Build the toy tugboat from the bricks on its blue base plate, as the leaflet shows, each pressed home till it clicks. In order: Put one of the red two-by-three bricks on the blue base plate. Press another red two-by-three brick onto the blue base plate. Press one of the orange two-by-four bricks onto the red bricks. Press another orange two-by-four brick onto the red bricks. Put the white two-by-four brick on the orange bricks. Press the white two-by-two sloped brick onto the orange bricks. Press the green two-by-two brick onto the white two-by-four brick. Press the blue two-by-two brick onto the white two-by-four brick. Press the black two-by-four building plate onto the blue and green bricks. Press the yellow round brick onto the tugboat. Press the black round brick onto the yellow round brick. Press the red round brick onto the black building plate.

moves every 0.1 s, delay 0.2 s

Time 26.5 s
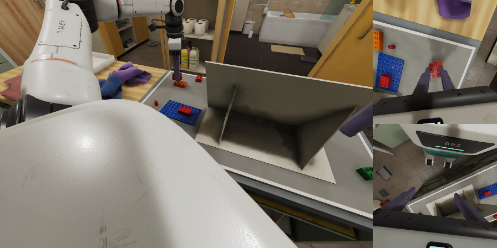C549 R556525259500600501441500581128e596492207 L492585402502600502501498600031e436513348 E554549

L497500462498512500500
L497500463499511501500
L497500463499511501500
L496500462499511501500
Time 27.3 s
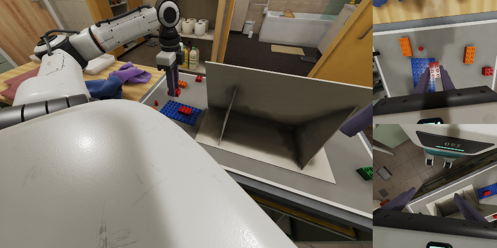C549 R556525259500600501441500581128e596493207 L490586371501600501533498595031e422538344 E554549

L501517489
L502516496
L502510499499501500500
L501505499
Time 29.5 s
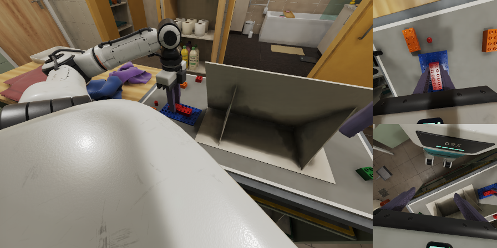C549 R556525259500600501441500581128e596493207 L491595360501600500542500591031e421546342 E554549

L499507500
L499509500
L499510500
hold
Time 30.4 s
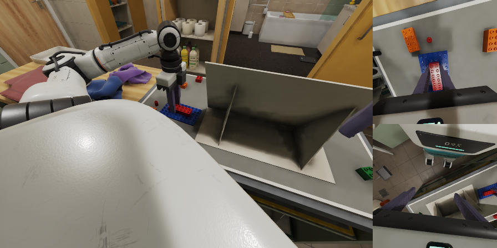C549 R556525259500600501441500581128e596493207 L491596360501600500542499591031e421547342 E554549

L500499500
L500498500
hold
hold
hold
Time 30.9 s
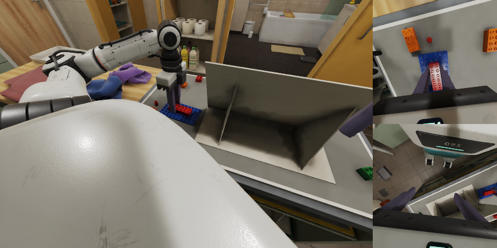C549 R556525259500600501441500581128e596493207 L491595360501600500542500591031e421546342 E554549

L500501500
L500502500500500500518
L500502500
hold
hold
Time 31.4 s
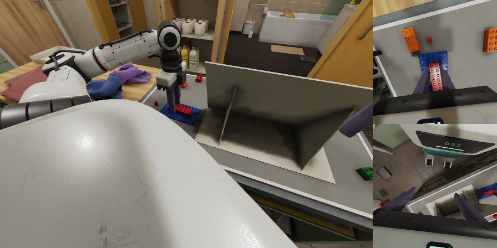C549 R556525259500600501441500581128e596493207 L491596360501600500542500591031e421546342 E554549

hold
hold
hold
hold
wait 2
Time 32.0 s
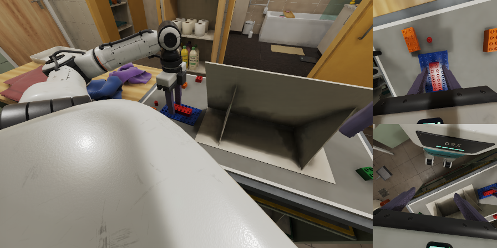C549 R556525259500600501441500581128e596493207 L491596360501600500542500591049e421546342 E554549

L500496500
L499492500
L499484501
L500478503
L501478516
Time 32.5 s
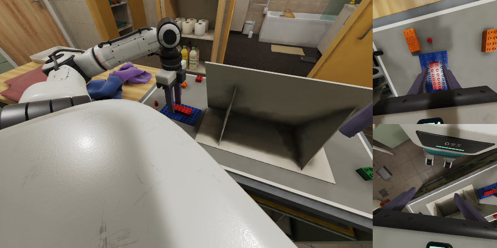C549 R556525259500600501441500581128e596493207 L491592360501600500542500591049e421545342 E554549

L502482529
L503490537500501500500
L503496541
L503500543
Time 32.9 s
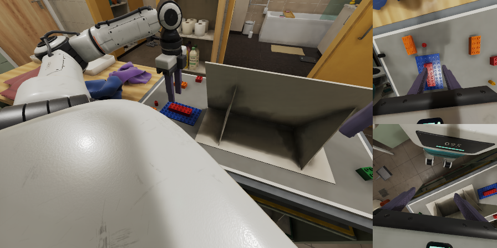C549 R556525259500600501441500581128e596493207 L492585369501600500542500591049e422536344 E554549

L503500544
L503500543501501499500
L503499543
L503501543501501500500
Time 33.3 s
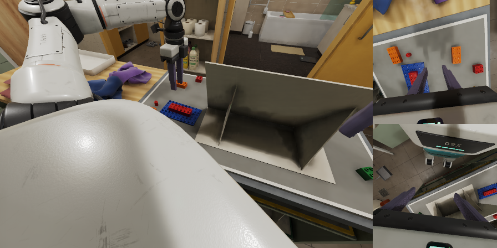C549 R556525259500600501441500581128e596493207 L493584389501600499543500590049e431515347 E554549

L503503541
L502509531
L501515519
L500515509
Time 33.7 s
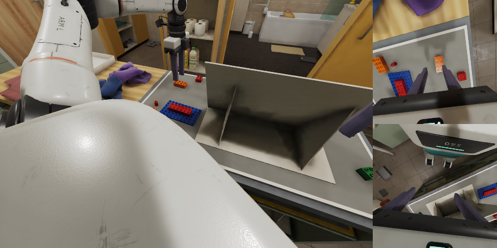C549 R556525259500600501441500581128e596493207 L494585405501600499544500590049e442509349 E554549

L499511503
hold
L500502500
hold
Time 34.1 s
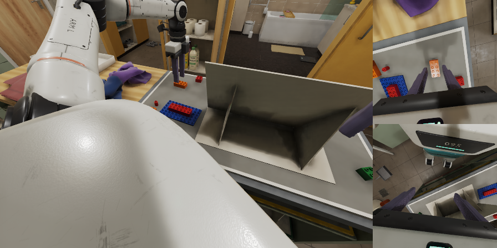C549 R556525259500600501441500581128e596493207 L494590408501600500544500590049e446511351 E554549

hold
L499503500
L498506500
L498509500
L500510500
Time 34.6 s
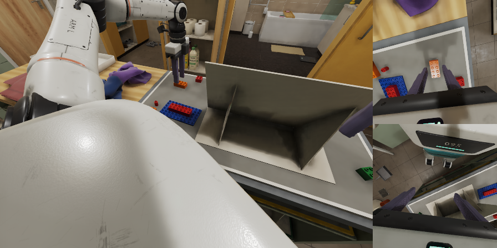C549 R556525259500600501441500581128e596493207 L494591408501600500544499590049e446511351 E554549

L500510500
L500509500
L500508500
L500506500
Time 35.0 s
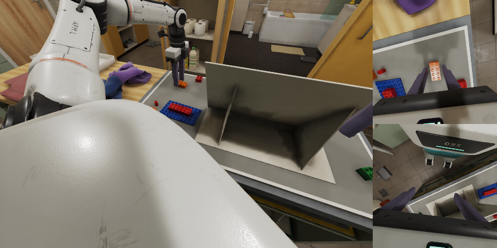C549 R556525259500600501441500581128e596493207 L493595408501600500544500590049e446512351 E554549

hold
hold
L500500500500501500460
L500500500500501500460
L500500500500500500460
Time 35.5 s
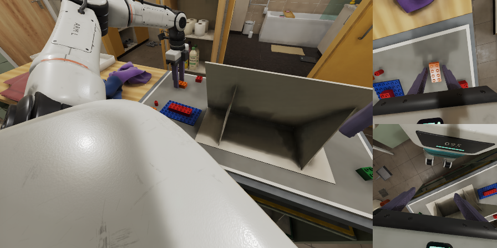C549 R556525259500600501441500581128e596493207 L494597408501600500544500590049e446513352 E554549

L500500500500500500460
L500500500500500500490
L500500500500500500490
L500500500500500500490
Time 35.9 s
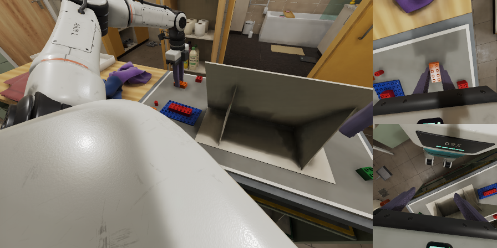C549 R556525259500600501441500581128e596493207 L494597408501600500545500589031e446513352 E554549

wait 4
L501497500
L500493500
L500486500
L500481499
L501477492
L502477483
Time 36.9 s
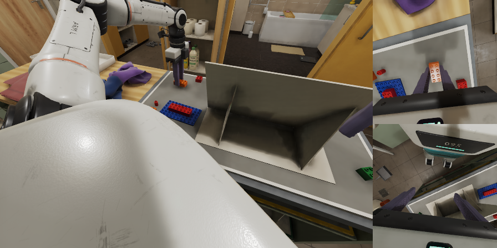C549 R556525259500600501441500581128e596493207 L494593408501600500545499589031e446511351 E554549

L504485474
L504495468499499500500
L505500465
L505500465
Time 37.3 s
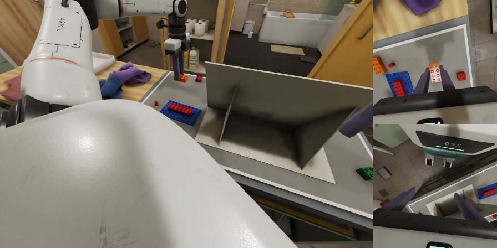C549 R556525259500600501441500581128e596493207 L495585400501600501545499590031e438511349 E554549

L505500465
L506500465e487512497
L505500465
L505500466499499500500
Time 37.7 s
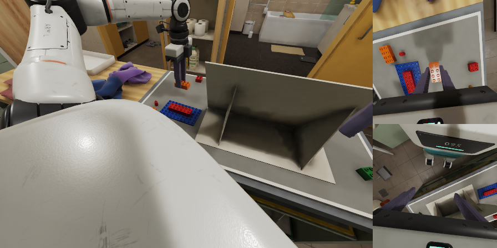C549 R556525259500600501441500581128e596493207 L497585385501600501544499590031e431515347 E554549

L505500465
L505500465
L505500465
L505501467
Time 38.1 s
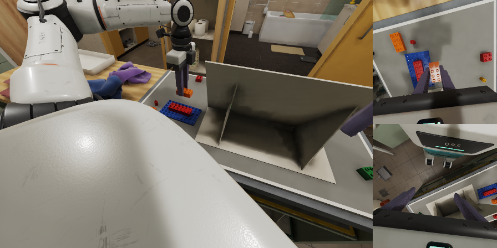C549 R556524259500600501441500581128e596493207 L499585371501600501543499590031e429517346 E554549

L504505473
L503507481
L502508490
L500507497
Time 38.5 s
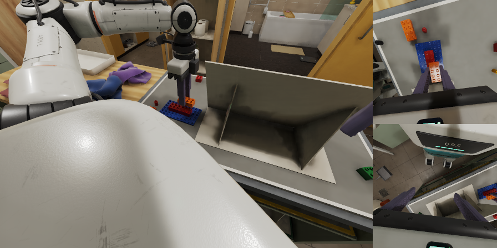C549 R556525259500600501441500581128e596493207 L502586357501600500543499590031e427518346 E554549

hold
L500501500
hold
hold
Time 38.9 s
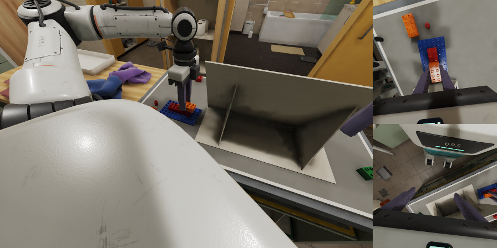C549 R556525259500600501441500581128e596493207 L502588355501600500543500590031e427519346 E554549

L501502500
L502504499
hold
hold
hold
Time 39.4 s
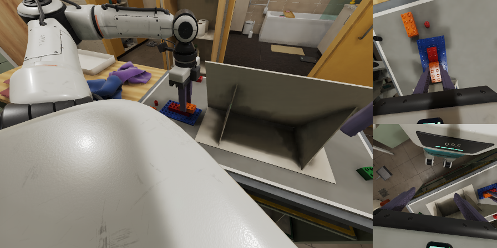C549 R556525259500600501441500581128e596493207 L502589355501600500543500590031e428519346 E554549

hold
L500500501
L500501501
L500502500
L500503500
L500504500
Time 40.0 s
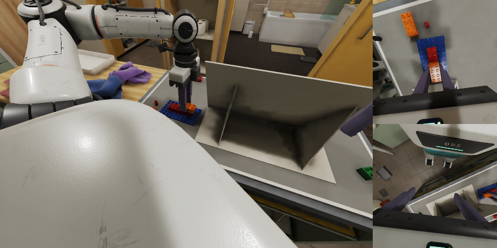C549 R556525259500600501441500581128e596493207 L502589355501600500543500590031e428519346 E554549

L500506500
L500508500
L500509500
L500511499
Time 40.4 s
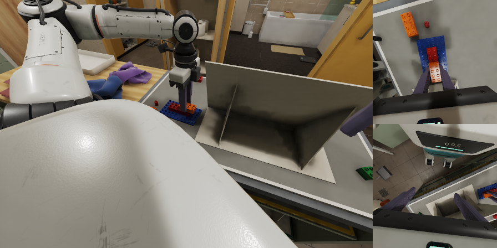C549 R556525259500600501441500581128e596493207 L502589355501600500543500590031e428518346 E554549

hold
hold
L499509500
L499506500
L499504499
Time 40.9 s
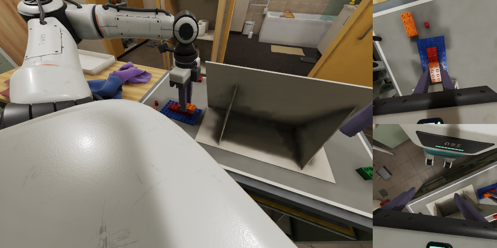C549 R556525259500600501441500581128e596493208 L502589355501600500543499590031e428518346 E554549

L499503499
hold
L499503499500499500500
hold
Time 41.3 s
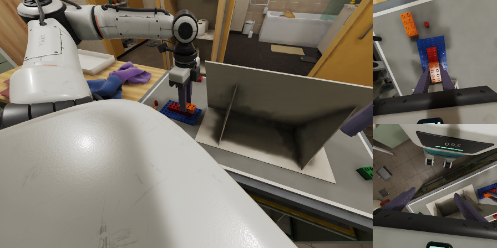C549 R556525259500600501441500581128e596493207 L502589355501600500543499590031e428519346 E554549

L499504499
L499505499
L499506499
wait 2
L499504499
L499502499
L499501499
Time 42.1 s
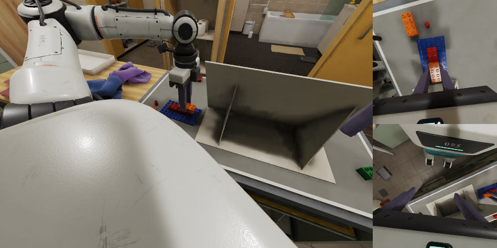C549 R556525259500600501441500581128e596493207 L502589355501600501543499591031e428519346 E554549

L500500500
L500499500
hold
hold
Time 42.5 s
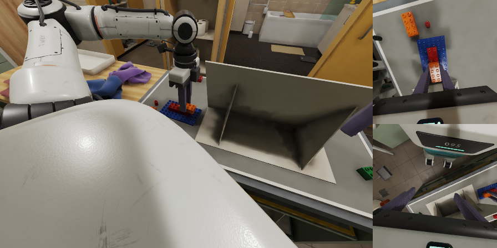C549 R556524259500600501441500581128e596492207 L502589355501600500542500591031e428519346 E554549

hold
L500501500
L500502500
L500503500
L500504500
L500505500
L500506500
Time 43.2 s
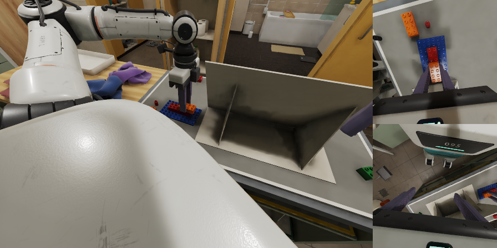C549 R556525259500600501441500581128e596493207 L502590355501600501542499591031e428519346 E554549

L500508500
L500509500
hold
hold
L500505500
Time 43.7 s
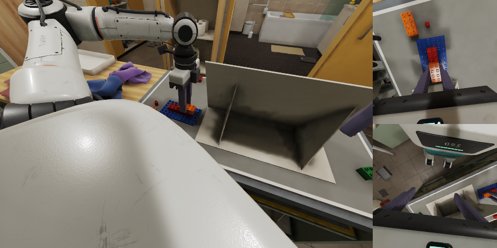C549 R556525259500600501441500581128e596493207 L502591355501600501542499591031e428519346 E554549

L500503500
L500502500
L500500500
L500499500
L500498500
L500498500
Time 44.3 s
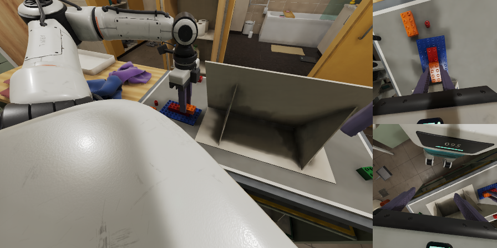C549 R556524259500600501441500581128e596492207 L502590355501600500542499591031e428519346 E554549

hold
hold
L500501500
L500502500500500500516
L500502500
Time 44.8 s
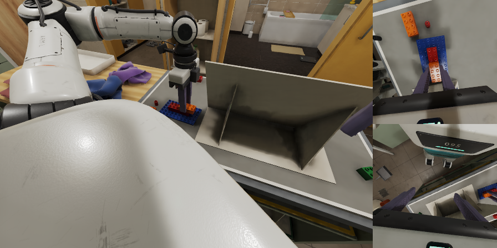C549 R556524259500600501441500581128e596492207 L502590355501600500542499591031e428519346 E554549

hold
hold
hold
hold
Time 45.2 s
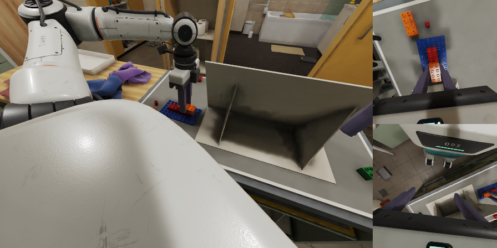C549 R556525259500600501441500581128e596493207 L502590355501600500542499591047e428519346 E554549

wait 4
L500497500
L500493499
L500487500
L497483500
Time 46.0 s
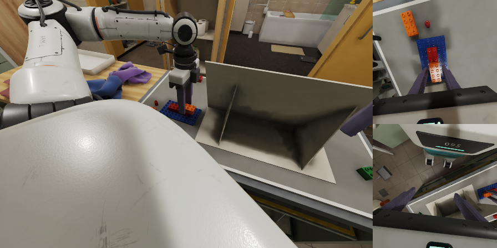C549 R556525259500600501441500581128e596493207 L502590355501600500542500591047e427519346 E554549

L487483501500499500500
L475487501500498500500
L469494502500498500500e488570495
L468500502500498501500e491559490
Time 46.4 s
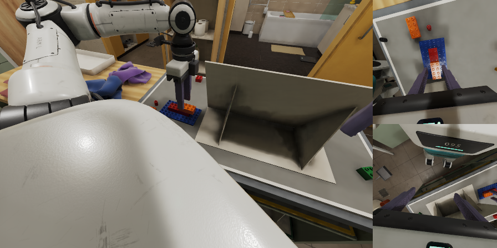C549 R556525259500600501441500581128e595493207 L500583355501600500542499591047e425522345 E554549

L469502502499497502500e487530487
L473501502e482507486
L474501501500498502500e480499485
L471501502501497501500e478498482
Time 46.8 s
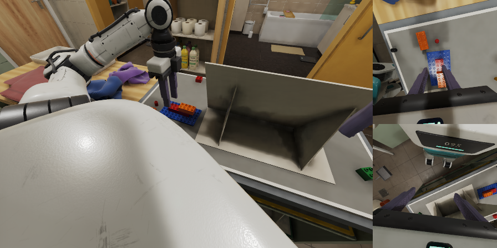C549 R556525259500600501441500581128e596493207 L485582356502600500538500593047e418547339 E554549

L467502503500497501500e475499478
L465503503500497501500e477502476
L468506503e480505476
L479514502500498501500
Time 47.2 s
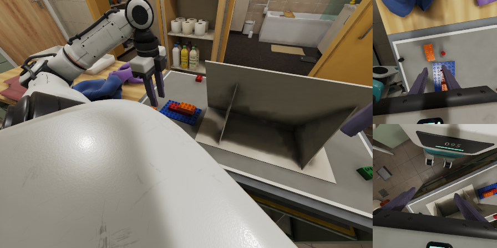C549 R556525259500600501441500581128e596492207 L472583357502600500534500594047e408548330 E554549

L492518501500499501500
L498515500
L500509500
L500504500
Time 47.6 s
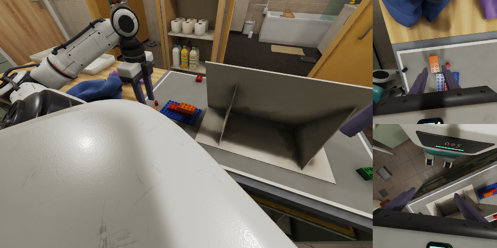C549 R556525259500600501441500581128e596493207 L465588357501600500532500595047e404550325 E554549

hold
hold
hold
L500503500
L500506500500499500500
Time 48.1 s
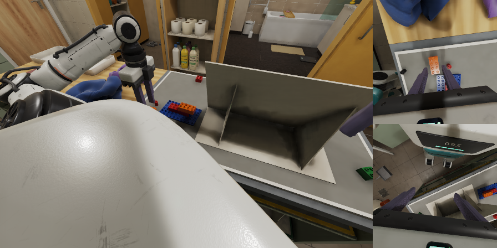C549 R556525259500600501441500581128e596493207 L465590357501600500532500595047e403550324 E554549

L500508500
L500509500
L500510500
L500509500
